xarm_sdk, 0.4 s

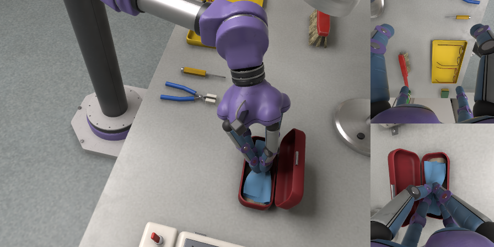R 905 -362 45, 43 -25 -87, -74 44 -50, 3, tips 0 -9 181, 10 1 184, 3 13 182, -11 0 184. L 736 -40 298, 0 0 -100, -42 -91 0, 195, tips 0 110 179, 110 0 179, 0 -110 179, -110 0 179. Camera 952 -718 622, -33 49 -81, 83 55 0
right.set_servo_cartesian([904.8, -361.8, 44.6, -149.9, 0.2, -120.5])
right.set_gripper_position(12)
right.move_thumb(0.0, -9.0, 181.1)
right.move_index(10.2, 0.7, 183.8)
right.move_middle(2.8, 13.3, 182.1)
right.move_ring(-11.4, -0.5, 184.3)
left.set_servo_cartesian([736.2, -39.8, 297.6, -180.0, 0.0, -24.8])
left.set_gripper_position(850)
left.move_thumb(0.0, 109.8, 178.8)
left.move_index(109.9, 0.0, 178.8)
left.move_middle(0.0, -109.9, 178.8)
left.move_ring(-109.9, 0.0, 178.8)

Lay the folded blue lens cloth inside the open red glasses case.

right.set_servo_cartesian([905.0, -360.6, 42.9, -149.9, 0.3, -120.5])
right.set_gripper_position(0)
right.move_thumb(0.0, -1.9, 177.1)
right.move_index(-2.8, -0.3, 177.8)
right.move_middle(-0.2, 1.3, 176.1)
right.move_ring(2.6, -0.5, 178.3)
